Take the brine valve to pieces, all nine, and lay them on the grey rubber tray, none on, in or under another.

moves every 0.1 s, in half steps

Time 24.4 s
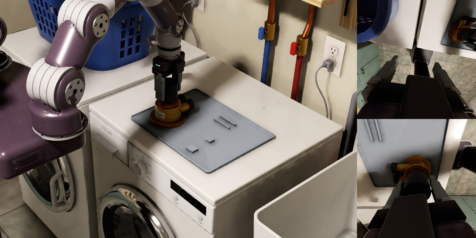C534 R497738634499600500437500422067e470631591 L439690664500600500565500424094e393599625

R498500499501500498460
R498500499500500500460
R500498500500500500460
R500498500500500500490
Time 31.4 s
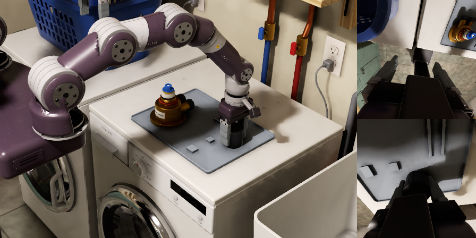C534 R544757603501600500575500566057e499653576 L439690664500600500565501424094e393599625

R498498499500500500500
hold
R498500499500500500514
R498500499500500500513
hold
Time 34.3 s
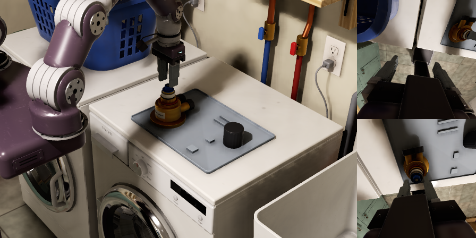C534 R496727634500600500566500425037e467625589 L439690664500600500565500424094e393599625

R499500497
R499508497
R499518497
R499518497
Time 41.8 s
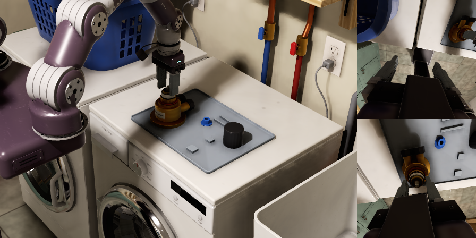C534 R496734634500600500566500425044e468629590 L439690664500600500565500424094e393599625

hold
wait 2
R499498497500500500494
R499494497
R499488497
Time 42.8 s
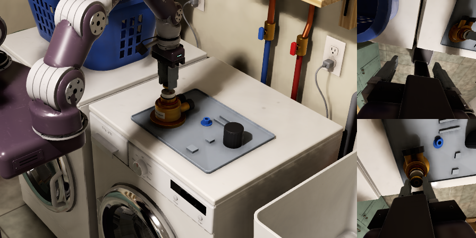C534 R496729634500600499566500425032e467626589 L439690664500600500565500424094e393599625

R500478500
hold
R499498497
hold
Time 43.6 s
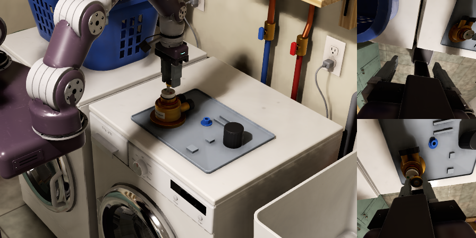C534 R500726630500600500566500425032e468624586 L439690664500600500565500424094e393599625

R551500433
R550518428
R544544437
R529570461e540532505 Le502502501
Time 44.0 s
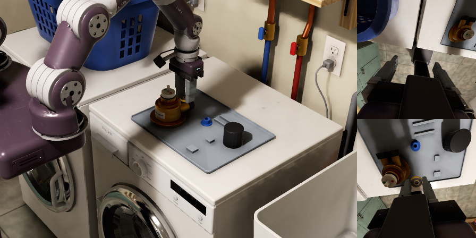C534 R510733616499600500566500425032e475625581 L439690664500600500565500424094e393599625

R513588482
R503590495
R498582499
R498570499
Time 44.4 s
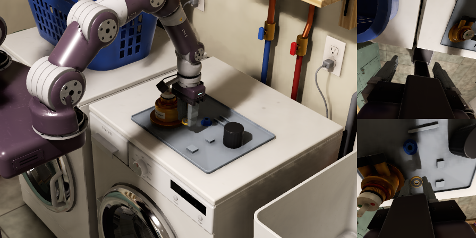C534 R511751615499600499566500425032e482636585 L439690664500600500565500424094e393599625

R498554499
R498538499
R498524499
R498510499
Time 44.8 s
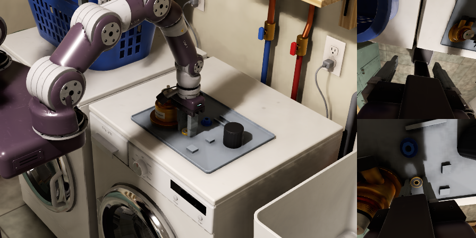C534 R511759615500600499566500425032e484643587 L439690664500600500565500424094e393599625

hold
hold
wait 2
R497500501
hold
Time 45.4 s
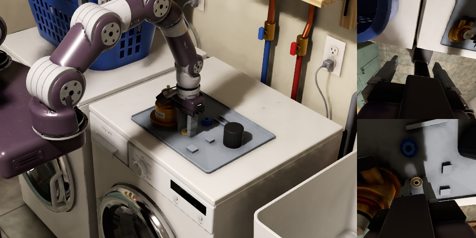C534 R511759615500600499566500425032e484643587 L439690664500600500565500424094e393599625

hold
hold
R498500499500500500515
R498500499502500501510
hold
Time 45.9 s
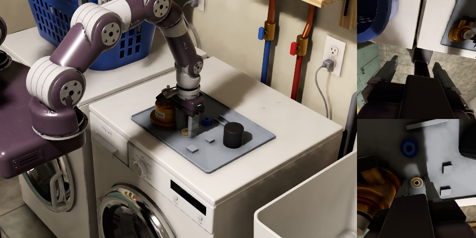C534 R511759615499600500566500425042e484643587 L439690664500600500565500424094e393599625

hold
R498490499
R498474499
R500450500
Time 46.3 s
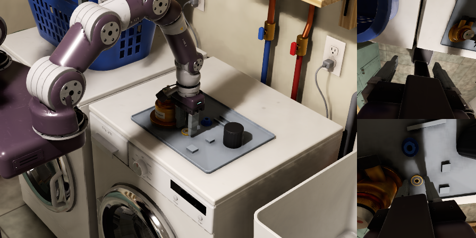C534 R511756615499600500566500425042e483641587 L439690664500600500565500424094e393599625

R500426500
R498410499
R498404499
R494404508498500499484
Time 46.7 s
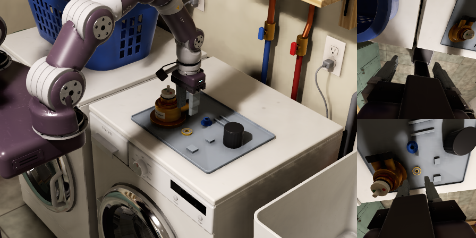C534 R511737616500600500566500425042e479629582 L439690664500600500565500424094e393599625

R481414522
R466438540
R452472557
R448494564
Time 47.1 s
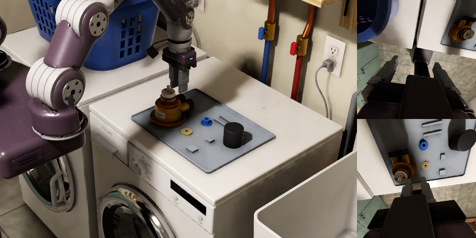C534 R503727626500600499566499425026e471622583 L439690664500600500565501424094e393599625

R454504556
R466506541
R477504527
R487502514
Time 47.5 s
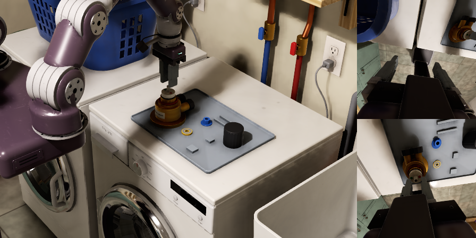C534 R496728634500600499566499425026e468625589 L439690664500600500565500424094e393599625

R494500504502500501500
hold
hold
hold
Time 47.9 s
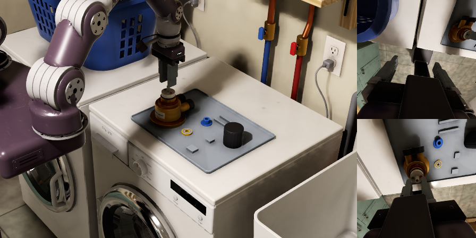C534 R496728634500600500566500425026e467625589 L439690664500600500565500424094e393599625

R501512498
R502524496
R500526496
R500520496
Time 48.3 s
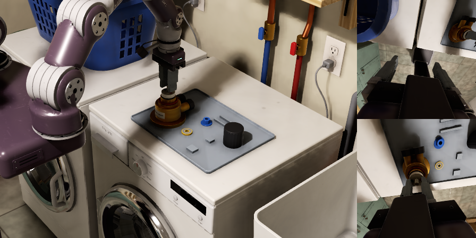C534 R496732634500600500566500425026e468628590 L439690664500600500565500424094e393599625

R499510497
R499502497
hold
R499498497500500500481
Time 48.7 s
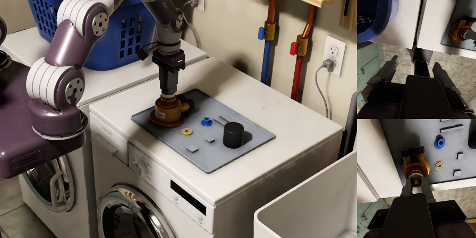C534 R496734634500600500566500425026e469629591 L439690664500600500565500424094e393599625

hold
hold
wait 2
R498494499500500500497
R498486499500500500497
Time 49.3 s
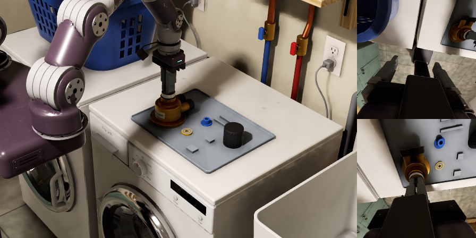C534 R496734634500600499566500425009e469629591 L439690664500600500565500424094e393599625

R498478499500500500497
R499474497
R499472497
R499472497
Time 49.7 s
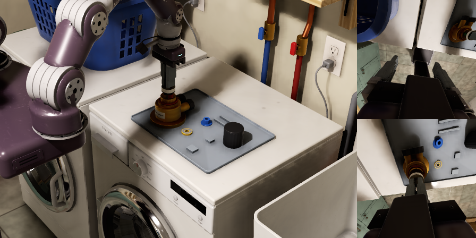C534 R496729634500600500566500425009e468626589 L439690664500600500565500424094e393599625

R498480499
hold
hold
hold
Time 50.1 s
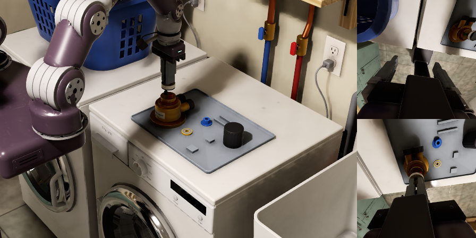C534 R496726634500600499566500425009e467625588 L439690664500600500565500424094e393599625

R505498480
R511498461
R518496436
R523496416
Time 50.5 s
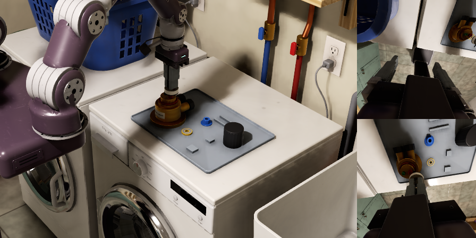C534 R500726624500600500566500425009e469622584 L439690664500600500565500424094e393599625

R527506407
R526524411
R521552426
R514572445
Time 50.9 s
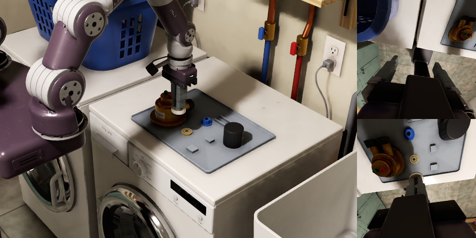C534 R504732609499600500566501425009e474620577 L439690664500600500565500424094e393599625

R506584468
R502582486
R498570495
R497556497
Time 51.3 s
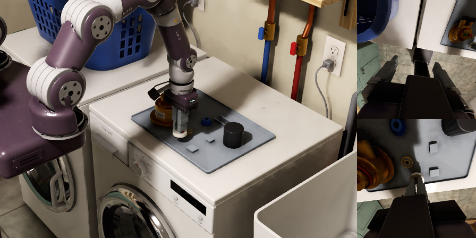C534 R505750604499600499566500425009e480631580 L440690664500600500565500424094e393599625

R496540498
R498524499
R500508500
hold
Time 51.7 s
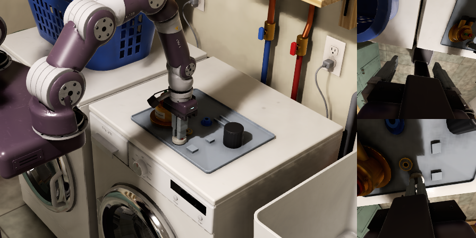C534 R505755604499600499566500425009e482635582 L439690664500600500565500424094e393599625

hold
R498500499500500500513
hold
hold
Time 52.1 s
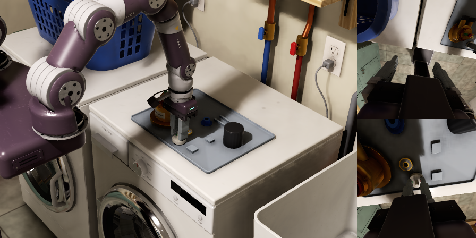C534 R505755604499600499566500425022e482635582 L439690664500600500565500424094e393599625

hold
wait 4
R500498500501500498485
hold
hold
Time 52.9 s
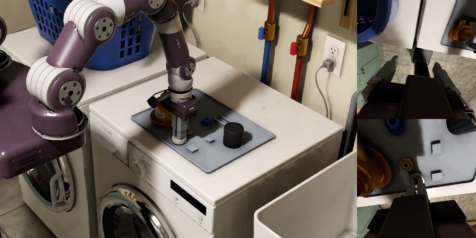C534 R505755604500600500566500425009e482635582 L439690664500600500565500424094e393599625

hold
R499496497
R499494497500500500497
R499486497500500500497
R499478497500500500497
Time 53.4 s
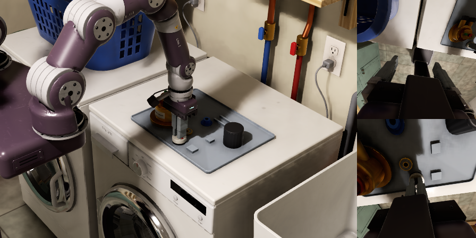C534 R505754604500600500566500425009e481634581 L439690664500600500565500424094e393599625

R498474499
R498472499
R498478499
hold
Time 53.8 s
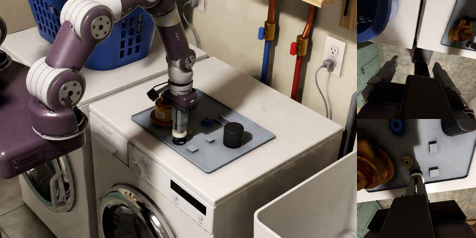C534 R505749604500600500566500425009e480630580 L439690664500600500565500424094e393599625

hold
R499498497
hold
R504498502
R515500511
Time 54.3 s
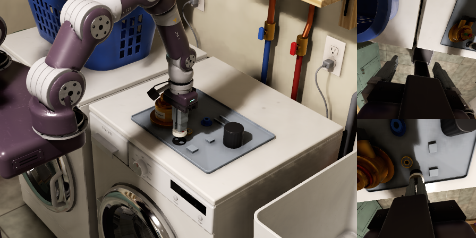C534 R506748604500600500566500425009e480630580 L439690664500600500565500424094e393599625

R534500522
R554498536
R560500541
R559506540
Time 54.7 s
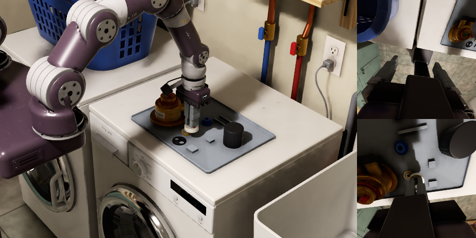C534 R516749611499600499566500425009e484636582 L439690664500600500565500424094e393599625

R546516530
R527528517
R513530506
R504520502
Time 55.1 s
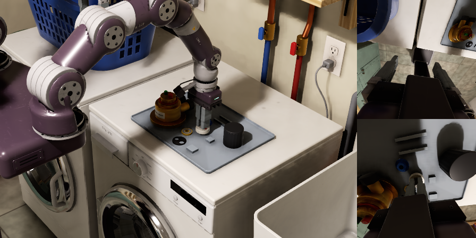C534 R523754616499600499566500425009e488645585 L439690664500600500565500424094e393599625

R500510500
hold
hold
hold
